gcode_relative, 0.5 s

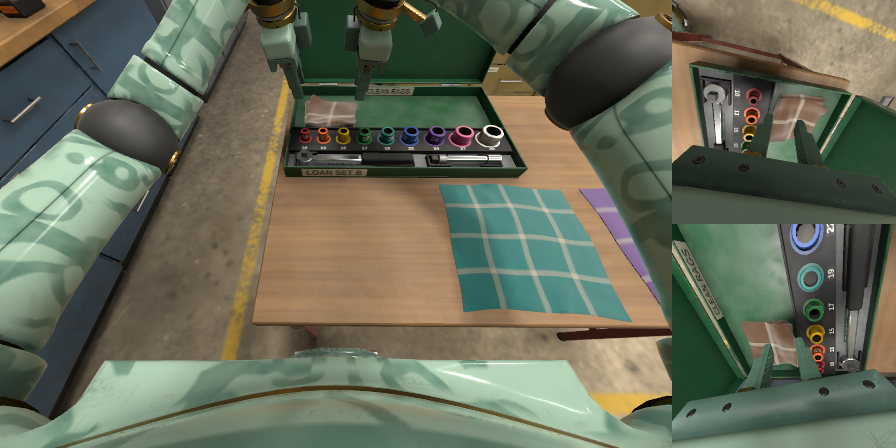R 664 -51 121, 20 10 -97, -98 0 -20, 30. L 663 77 125, 21 -11 -97, 98 -1 21, 30. Base. Head 0 60. Camera 187 0 384, 50 0 -87, 0 -100 0

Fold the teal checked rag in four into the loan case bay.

T1 G91 G1 X-62.5 Y-17.8 Z5.2 A-1.5 B3.1 C-0.8 S35.3
T2 G91 G1 X-58.8 Y12.2 Z2.4 A1.5 B3.0 C0.0 S35.3
